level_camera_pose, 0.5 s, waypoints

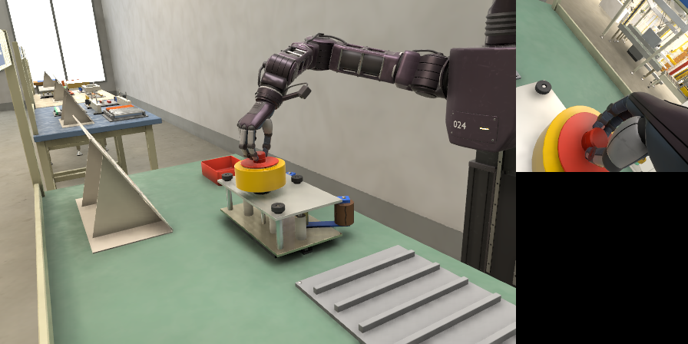R -14 247 914, 0 100 0, -74 0 -68, 20, tips 13 23 104, 20 56 105, 4 55 105, -8 34 52, -17 34 47. Base. Camera 445, -2 30 95, 100 7 0
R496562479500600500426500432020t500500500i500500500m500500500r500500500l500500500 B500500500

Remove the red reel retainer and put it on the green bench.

R496559479500600499426500432005t503532485i497481493m500485493r500500496l500500497
